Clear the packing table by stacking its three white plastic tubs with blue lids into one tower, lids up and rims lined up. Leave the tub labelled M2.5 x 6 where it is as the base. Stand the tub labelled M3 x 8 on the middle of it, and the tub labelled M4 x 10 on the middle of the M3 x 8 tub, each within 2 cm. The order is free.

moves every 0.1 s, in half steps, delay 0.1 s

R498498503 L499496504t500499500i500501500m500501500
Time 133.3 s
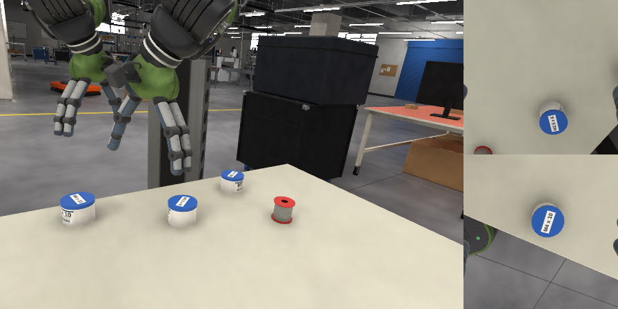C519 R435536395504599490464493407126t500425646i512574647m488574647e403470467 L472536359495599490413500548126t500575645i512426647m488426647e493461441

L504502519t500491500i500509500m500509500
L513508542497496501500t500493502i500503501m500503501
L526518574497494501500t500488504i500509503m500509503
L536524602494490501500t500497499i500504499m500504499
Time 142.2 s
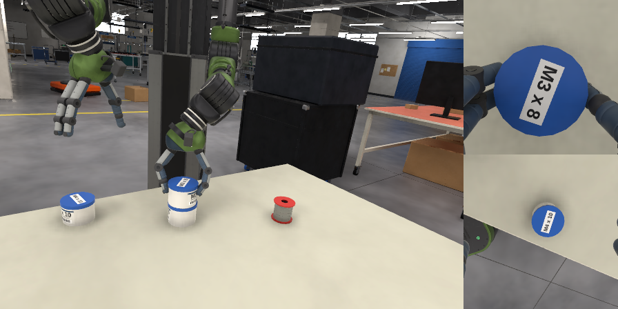C519 R435536395504599490464493407126t500425646i512574647m488574647e403469467 L482571402504596473401500487059t500539645i512462647m488463647e495497504

Rt500508500i500492500m500492500 L499500502t500488498i500511498m500511498
Rt500508502i500498501m500498501 Lt500501500i500501500m500501500
Rt500511503i500492502m500492502 Lt500501500i500498500m500498500
Rt500503499i500497499m500497499 Lt500502500i500497500m500497500
Rt500500498i500494499m500494499 Lt500503500i500496500m500496500
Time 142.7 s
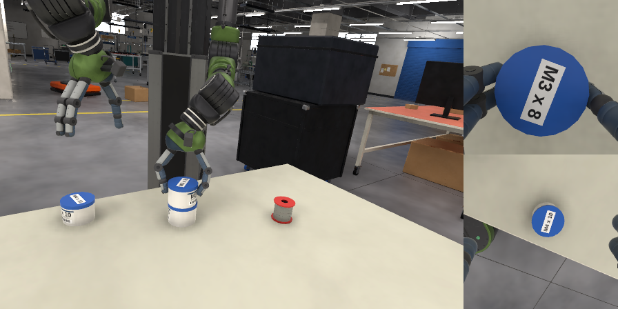C519 R435536395504599490464493407115t500435648i512567648m488567648e403469467 L482571402504596473401500487063t500541645i512461647m488461646e495497504

Rt500499498i500499499m500499499 L499500502t500507500i500493500m500492500
Lt500515500i500485500m500485500
Rt500513502i500492501m500492501 Lt500519500i500481500m500480500
Rt500502500i500498500m500498500 Lm500485500
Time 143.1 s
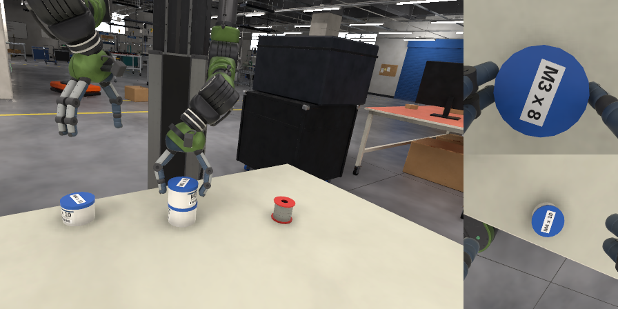C519 R435536395504599490464493407112t500435646i512564647m488564647e403469467 L482571402504596473401500487086t500552645i512449647m488449647e495497504

Rt500507501i500495501m500495501
Rt500495499i500502499m500502499
Rt500496499
R495510504497512498500 L499484502
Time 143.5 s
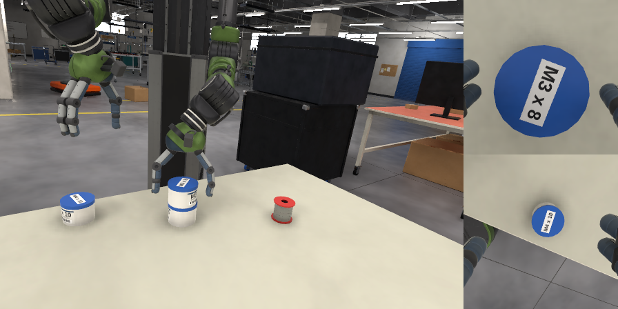C519 R435536395504599490464493407103t500440647i512560647m488560647e403469467 L482571402504596473401500487107t500563645i512439647m488438647e495497504

R487534506494534494500 L499458502
R478554507490558489500 L501424503500498500500
R476564508488578485500 L504394505500496500500
R476568508486588481500 L523382508500490500500
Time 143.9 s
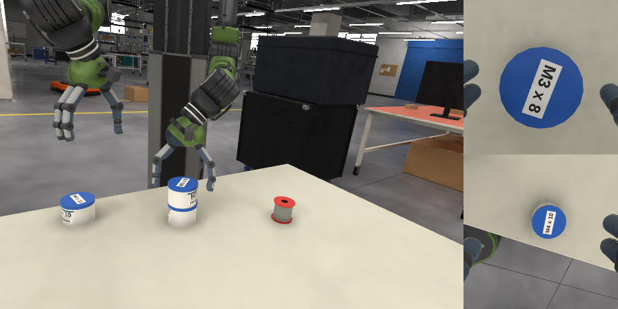C519 R434542395505599486445491417108t500437646i512562647m488562647e399476473 L482564402504596473401500487108t500563645i512439647m488438647e495497506

R476568508486592481500 L553388511500482500500
R476568508484594480500 L588418512500474500500
R477568506483596482500 L614458515500468500500
R477568506485590483500 L631492516501464498500
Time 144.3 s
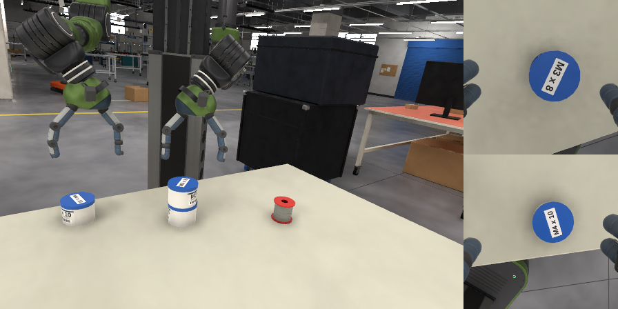C519 R430554396505597476411493456108t500437646i512562647m488562647e394486487 L491547403506596473403499476108t500563645i512439647m488438647e495497509

R480566506487578484500 L637510517501462498500
R482552505489558488500 L637516517501464498500
R488532504493534493500 L635518516499466497500
L622518515499472497500
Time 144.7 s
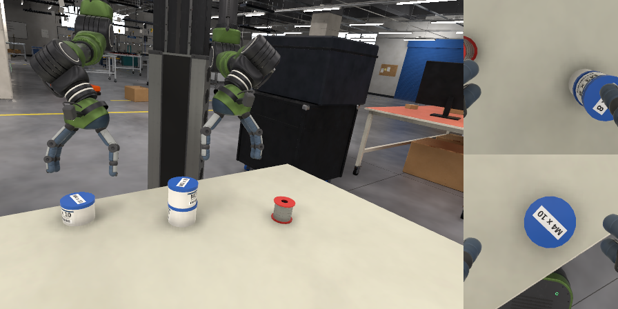C519 R426564396501595469400500496108t500437646i512562647m488562647e392490496 L514549406511596475410499457108t500563645i512438647m488438647e496497509

L599514512499478497500
L569510511500486500500
L538504508
hold
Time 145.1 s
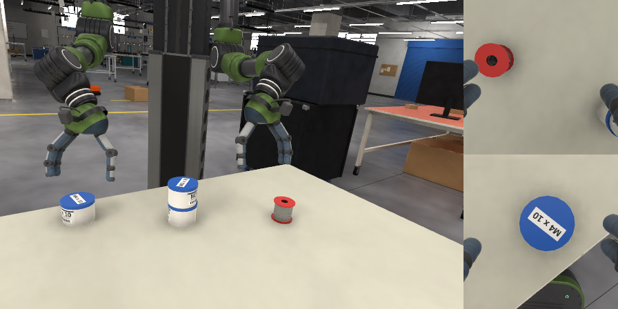C519 R426565396500595468400500500108t500437646i512562647m488562647e392490496 L530551407514596476415499447108t500563645i512438647m488438647e498497507

hold
L499498502
hold
hold
hold
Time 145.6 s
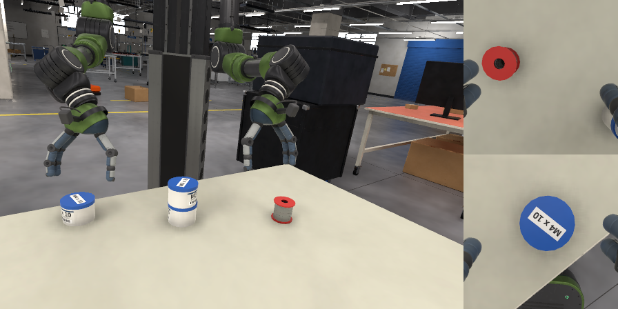C519 R426565396500595467400500500108t500437646i512562647m488562647e392490496 L531551407514596477416500446108t500563645i512438647m488438647e498497507

R498498503
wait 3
R497516501
R497536498
R493558496
R491568492
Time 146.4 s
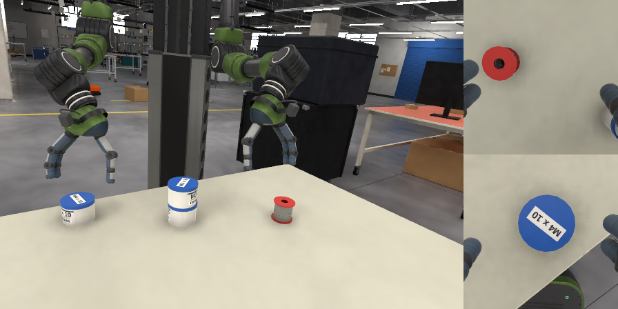C519 R426568396500595468400500500108t500437646i512562647m488562647e392489494 L531551408514596477416500446108t500563645i512438647m488438647e498497507

R491570492
R493564493499502502500
R493550496
R496536499
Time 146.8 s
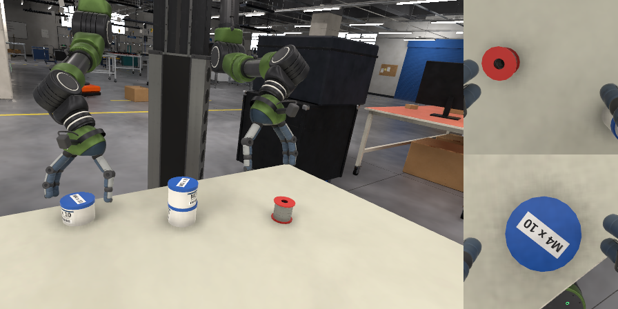C519 R425580394500595468400500500108t500437646i512562647m488562647e393486487 L531551407515596477416500446108t500563645i512438647m488438647e498497507

R497520501500500500500
hold
hold
hold
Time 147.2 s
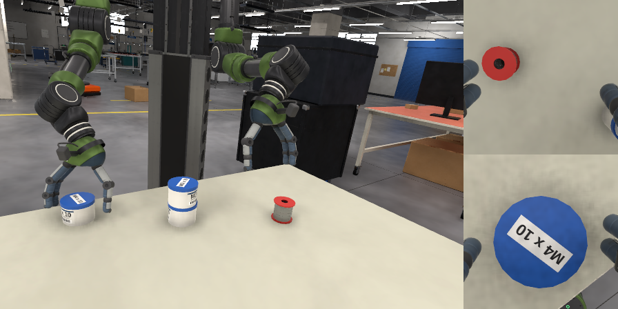C519 R424583394500595468400500500108t500437646i512562647m488562647e394484484 L531551407514596477416500446108t500563645i512438647m488438647e498497507

hold
Rt500504500i500496500m500496500
Rt500511500i500488500m500488500
Rt500511500i500488500m500488500
Rt500511500i500488500m500488500
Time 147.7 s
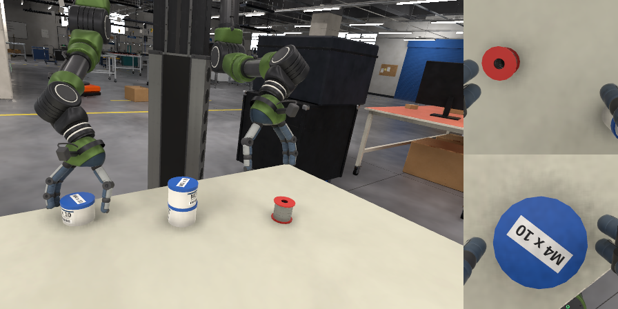C519 R424584394500595468400500500089t500446646i512552647m488552647e394484484 L531551407514596477416500446108t500563645i512438647m488438647e498497507

Rt500511500i500488500m500488500
Rt500511500i500488500m500488500
Rt500511500i500488500m500488500
Rt500512500i500488500m500488500
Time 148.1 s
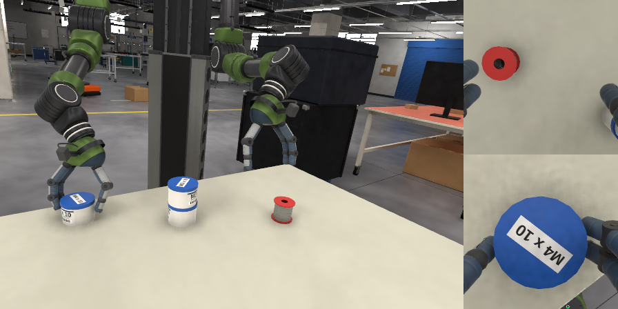C519 R424584394500595468400500500063t500459646i512539647m488538647e394484484 L531551407514596477416500446108t500563645i512438647m488438647e498497507

Rt500500499i500499500m500499500
R499498502t500509498i500494499m500495499
Rt500519496i500486497m500487497
Rt500525494i500481496m500482496
R499494502
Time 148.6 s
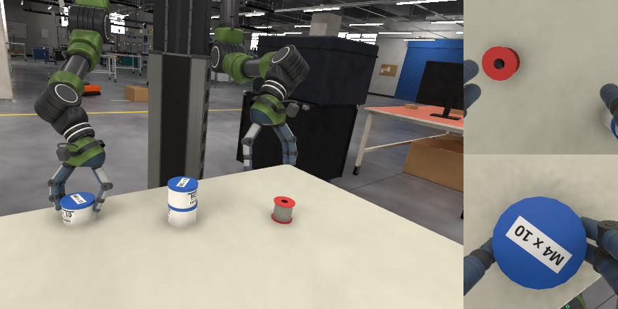C519 R424584394499595468400500500059t500461645i512537647m488536646e394484484 L531551407514596477416500446108t500563645i512438647m488438647e498497507

R499472502t500526494i500479496m500481496
R499444502
R505410503500496500500m500480496
R513386506500490500500
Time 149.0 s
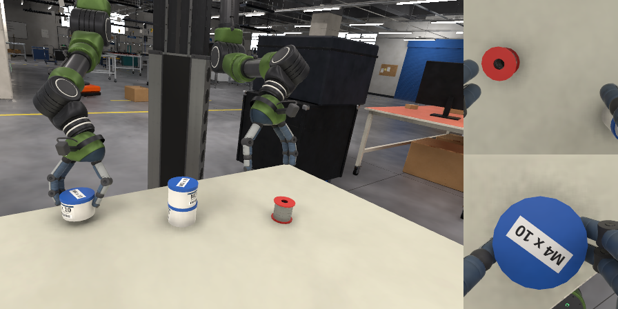C519 R425577394500595468400500500058t500461645i512538647m488536646e393487489 L531551407514596477416500446108t500563645i512438647m488438647e498497507

R538380508500486500500
R563390513500482500500
R594414516500478500500
R614440519500476500500
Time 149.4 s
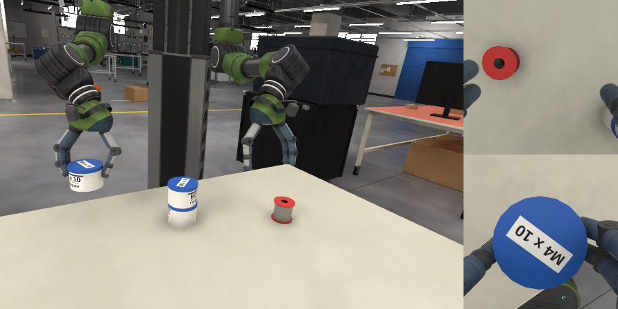C519 R433559395503595468400500491058t500461645i512538647m488536646e394489494 L531551408515596477416500446108t500563645i512438647m488438647e498497507

R627462521500476500500
R633472520500476500500
R633478522500476500500
R633480522499476497500
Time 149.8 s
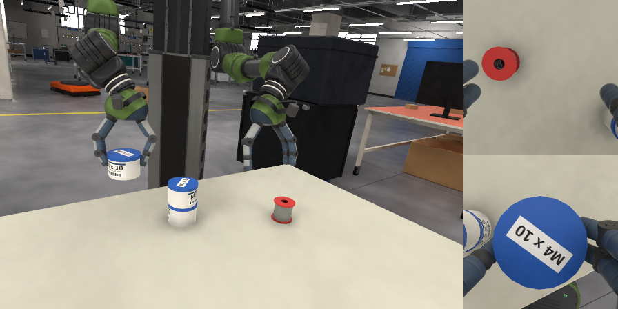C519 R455554398507595469403499477058t500461645i512538647m488536646e402486491 L531551407514596477416500446108t500563645i512438647m488438647e498497507

R631484523499478497500
R623488520499482497500
R603498517500486500500
R578506515
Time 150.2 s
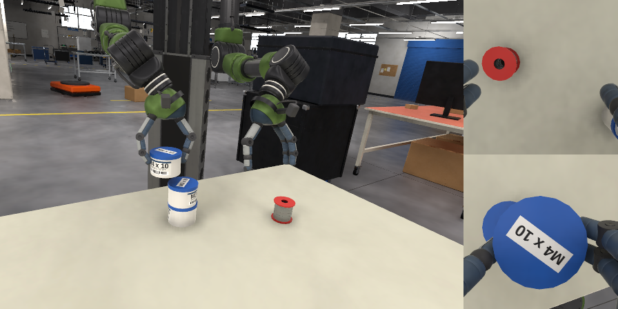C519 R476553401510595470406500467058t500461645i512538647m488536646e411481486 L531551407515596477416500446108t500563645i512438647m488438647e498497507

R546506511
R522502507
R505498503
hold
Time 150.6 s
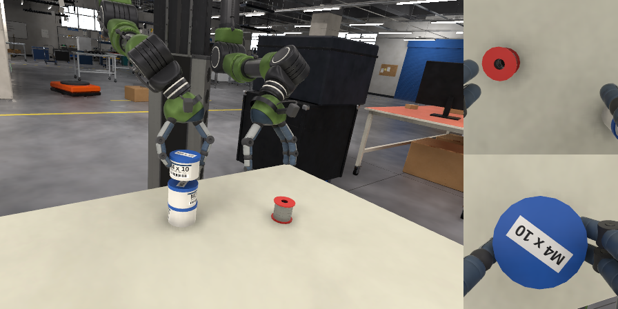C519 R482554402511595470406499465058t500461645i512538647m488536646e415479484 L531551407514596477416500446108t500563645i512438647m488438647e498497507

R498498503499500497500
hold
hold
R499496502
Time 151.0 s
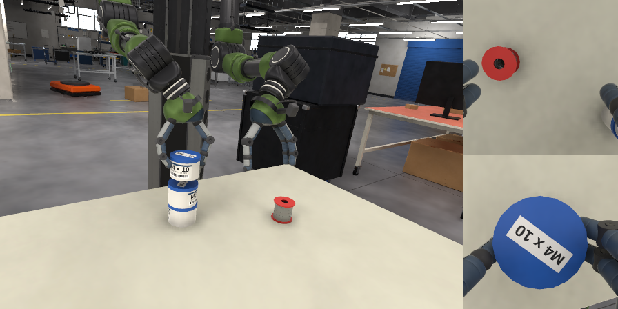C519 R482554402512595470406500465058t500461645i512538647m488536646e415479484 L531551407514596477416500446108t500563645i512438647m488438647e498497507

R496502502
R492512502
R490518501
R493520500
R496516502
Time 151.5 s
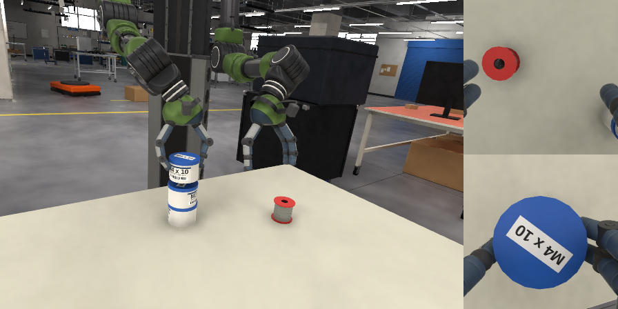C519 R481557402512595470406500465058t500461645i512538647m488536646e415478483 L531551407514596477416500446108t500563645i512438647m488438647e498497507

R498510503
R498504503
hold
hold
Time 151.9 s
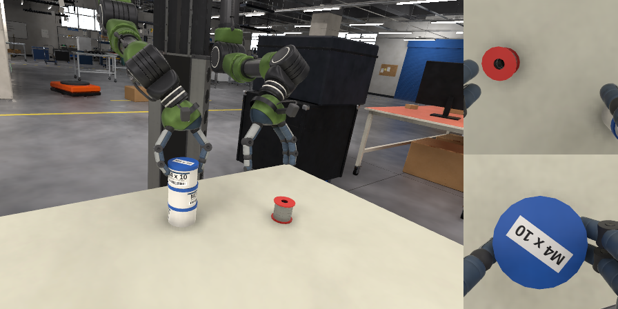C519 R481559402512595470406500465058t500461645i512538647m488536646e415478483 L531551407514596477416500446108t500563645i512438647m488438647e498497507

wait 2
R499500502t500519497i500484497m500485497
Rt500506499i500494499m500495499
Rt500499500i500501500m500501500
Rt500498500i500502500m500502500
Rt500497500i500503500m500503500
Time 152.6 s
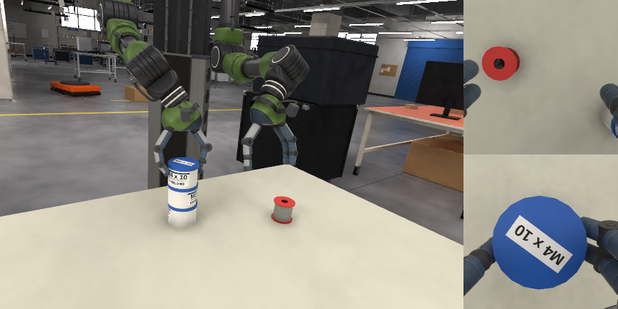C519 R481559402512595470406500465063t500459645i512540647m488538646e415478482 L531551407514596477416500446108t500563645i512438647m488438647e498497507

Rt500497500i500504500m500504500
Rt500489500i500511500m500513500
Rt500482500i500518500m500520500
Rt500482501i500518500m500519500
hold
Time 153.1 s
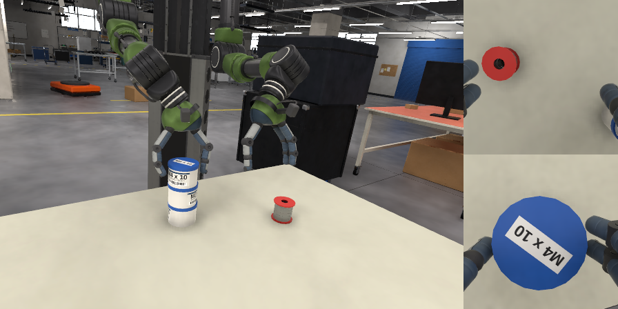C519 R481559402512595470406500465092t500445645i512554647m488554647e415478482 L531551407514596477416500446108t500563645i512438647m488438647e498497507

hold
Rt500499500
R498494503
R497474508
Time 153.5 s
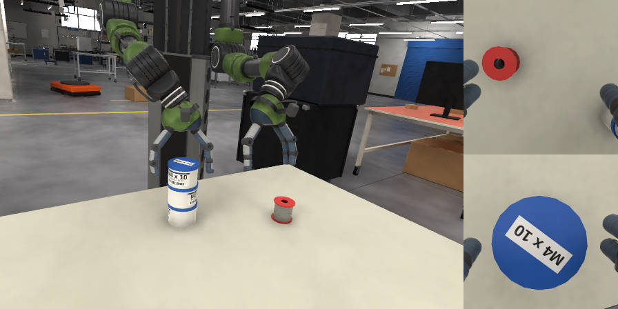C519 R481559402512595470406500465108t500437646i512562647m488562647e415478482 L531551407514596477416500446108t500563645i512438647m488438647e498497507

R493450515
R490420527
R485400538
R481390547499500502500
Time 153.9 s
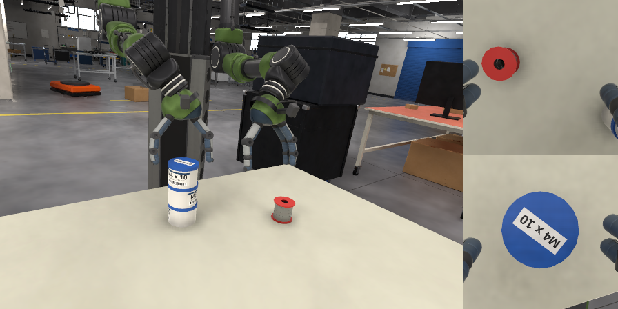C519 R480548405512595470406501465107t500437646i512562647m488562647e412483489 L531551407514596477416500446108t500563645i512438647m488438647e498497507

R479392551
R479410546
R485430538
R491456525
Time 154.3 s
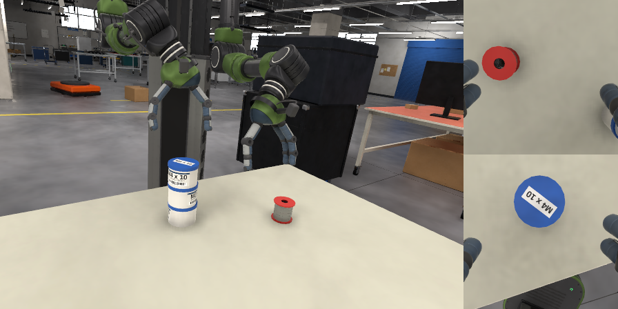C519 R477533412511594469406500465108t500437646i512562647m488562647e408487496 L531551408514596477416500446108t500563645i512438647m488438647e498497507

hold
hold
R498496503
hold
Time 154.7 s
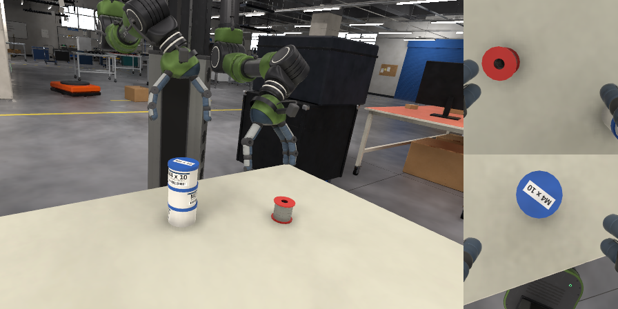C519 R477530413511595469406500465108t500437646i512562647m488562647e407488497 L531551407514596477416500446108t500563645i512438647m488438647e498497507

hold
hold
hold
hold
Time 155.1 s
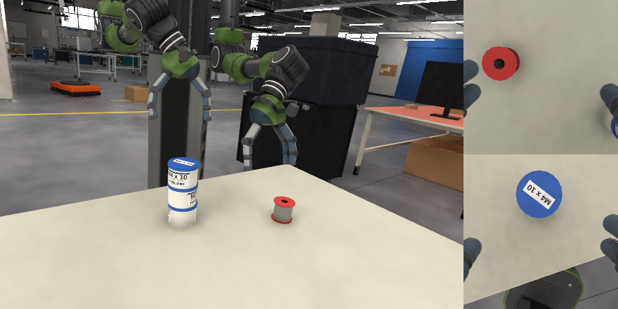C519 R477530413511595469406500465108t500437646i512562647m488562647e407488497 L531551407514596477416500446108t500563645i512438647m488438647e498497507

hold
hold
hold
hold
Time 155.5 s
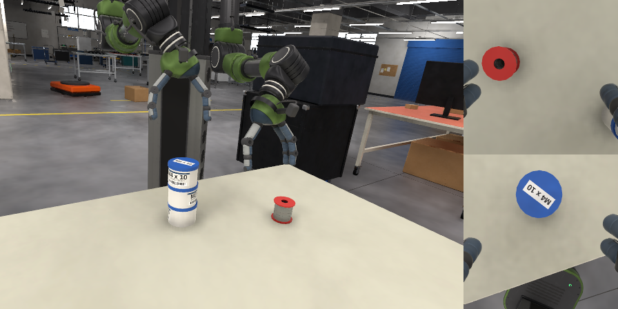C519 R477530413511595469406500465108t500437646i512562647m488562647e407488497 L531551407514596477416500446108t500563645i512438647m488438647e498497507

done
